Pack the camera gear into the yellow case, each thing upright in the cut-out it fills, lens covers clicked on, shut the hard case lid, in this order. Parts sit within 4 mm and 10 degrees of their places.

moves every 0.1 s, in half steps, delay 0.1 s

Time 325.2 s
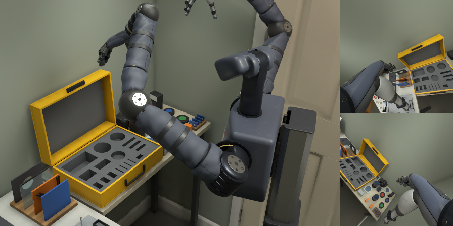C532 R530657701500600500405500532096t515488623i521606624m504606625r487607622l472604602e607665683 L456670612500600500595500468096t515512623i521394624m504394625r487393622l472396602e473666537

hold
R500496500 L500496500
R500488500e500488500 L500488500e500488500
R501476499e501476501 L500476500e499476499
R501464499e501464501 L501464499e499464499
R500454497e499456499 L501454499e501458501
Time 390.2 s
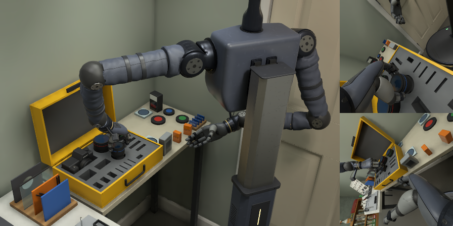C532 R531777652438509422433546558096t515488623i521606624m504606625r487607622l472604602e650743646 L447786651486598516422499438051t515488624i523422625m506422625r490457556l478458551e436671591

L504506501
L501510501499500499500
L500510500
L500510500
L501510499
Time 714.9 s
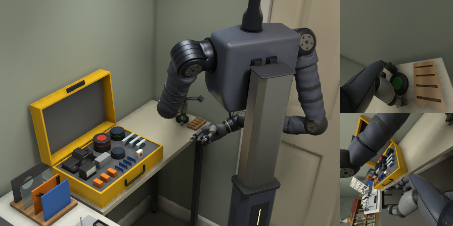C532 R531777652438509422433547558035t515512624i515581625m507544574r490541566l479539559e644742635 L520813752500600500489500401083t515502624i524404625m506404625r490460566l478461559e499739655

Lt500490500i500508500m500509500
L499500501t500486500i500512500m500512500
Lt500487500i500511500m500512500
Lt500488500i500511500m500512500
Lt500496500i500501500m500502500
L499496499t500486500i499504500m500505499r500499498l500500498
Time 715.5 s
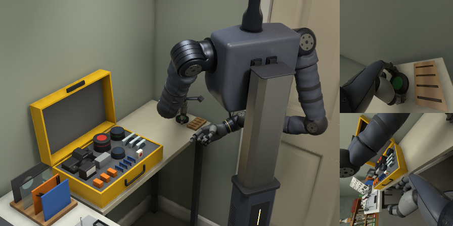C532 R531777652438509422433547558035t515512624i515581625m507544574r490541566l479539559e644742635 L520813752500600500489500401062t515493624i524416626m506415626r490460566l478461559e499739655

L497480497500496500500t501476498i499507500m500508498r500500497l501500497
L494460494500490500500t501475497i499510500m500511498r500500497
L483446486500478500500t501476497i499512499m500513498r500500497l501499497
L472442474500468500500r500500497
L461446466500462500500r500500497l500500498e488514456
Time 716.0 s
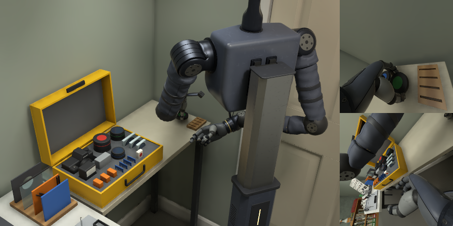C532 R531777652438509422433547558035t515512624i515581625m507544574r490541566l479539559e644742635 L517804750500600500500500400061t515490625i524415626m506414625r490460562l479460556e498742648

L454454462500462500500r500500497l500500498e469506460
L451462459499462501500e456500464
L448468456499462501500r500499497l500499498e462502464
L445470453500462500500e486508457
L442474447499462499500e503512452
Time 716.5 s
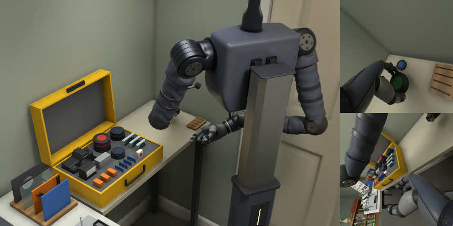C532 R531777652438509422433547558035t515512624i515581625m507544574r490541566l479539559e644742635 L504793739500600501535501406061t515490625i524415625m506414625r490459558l479459553e490743637

L439476445497462500500r499499499l500499499
L437478445499462501500
L434480444499462501500
L431482442499462501500r500498499
L430484440500464500500
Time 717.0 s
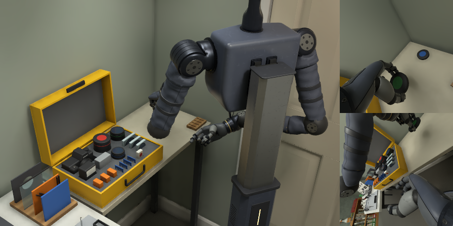C532 R531777652438509422433547558035t515512624i515581625m507544574r490541566l479539559e644742635 L488786724500600500566500425061t515490625i524415625m506414625r490458556l478458551e490745624

L428486436500464500500
L427488435499462501500e489498460
L424488435499462501500e486496463
L423490436499462501500e489496463
L421494432500462500500e490494465
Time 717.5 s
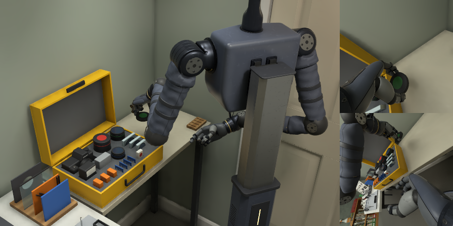C532 R531777652438509422433547558035t515512624i515581625m507544574r490541566l479539559e644742635 L468783707500600501588501452061t515490625i524415625m506414625r490457556l478458551e487745613

L420496430500462500500
L421496432499464501500
L432500440497468500500
L448504453499474499500
L463504469500482500500
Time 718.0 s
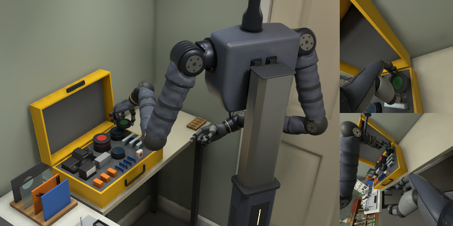C532 R531777651438509422433547558035t515512624i515581625m507544574r490541566l479539559e644742635 L448782690500600500598500482061t515490625i524415625m506414625r490457556l478458551e486743605

L479504482499490501500
L490504490
L496504496499498501500
hold
hold
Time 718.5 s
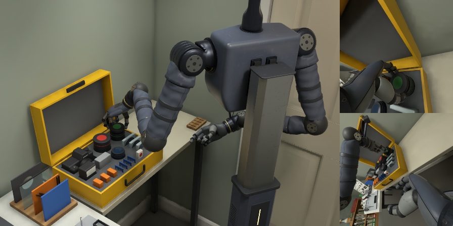C532 R531777652438509422433547558035t515512624i515581625m507544574r490541566l479539559e644742635 L443783686500600500599500489061t515490625i524415625m506414625r490457556l478458551e486743604

hold
L500504503497500500500
L500510503494500500500
L500514503494500500500
L501512501
L501508501
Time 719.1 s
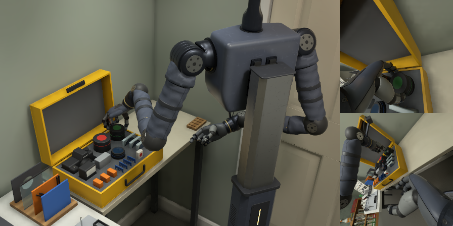C532 R531777652438509422433547558035t515512624i515581625m507544574r490541566l479539559e644742635 L443786686500600496599500489061t515490625i524415625m506414625r490457556l478458551e486744606

hold
hold
hold
hold
hold
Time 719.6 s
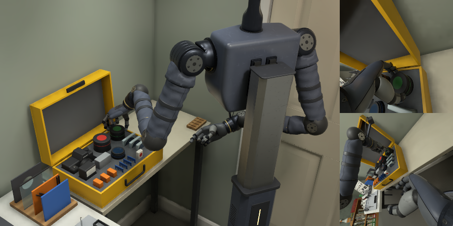C532 R531777652438509422433547558035t515512624i515581625m507544574r490541566l479539559e644742635 L443786686500600496599500489062t515491625i524415625m506414625r490457556l478458551e486744606

L499500499t501488499i499506500m500506499
Lt500501500i500501500m500501500
Lt500501500i500498500m500498500
L500500500t500502500i500497500m500497500
Lt500502500i500496500m500496500
Lt500507500i500493500m500493500r500501502l500501501
Li500495500m500496500r500503503l500500503
Lr500501505l500501504
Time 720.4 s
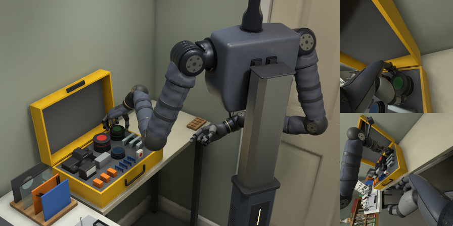C532 R531777652438509422433547558035t515512624i515581625m507544574r490541566l479539559e644742635 L443786686500600496599500489074t515497625i524408626m506408626r490458557l478459552e486744606

Lr500501503
Lr500500502l501502504
Lr500501505
L500498500l501501503e493496499
L500490500503500500500r500500504
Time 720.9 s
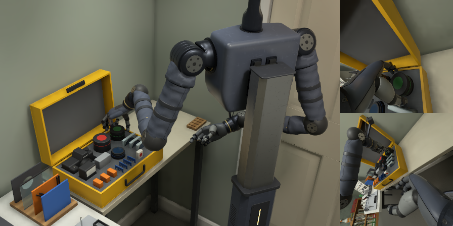C532 R531777652438509422433547558035t515512624i515581625m507544574r490541566l479539559e644742635 L443786686500600496599500489078t515500625i524407625m506407625r490460563l479461558e485743606

L499478496506500500500l500500502
L511476494506500500500r500500501l500500501
L533484496
L550496499
L555502499
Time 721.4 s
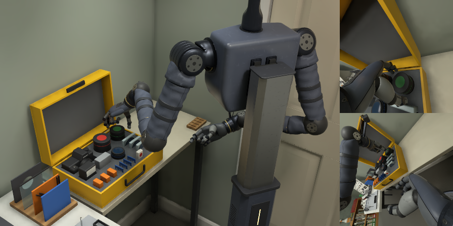C532 R531777651438509422433547558035t515512624i515581625m507544574r490541566l479539559e644742635 L448782686500600500599500489078t515500625i524407625m506407625r490460566l478461560e488744604

L542504500
L520504500
L506502500
hold
hold
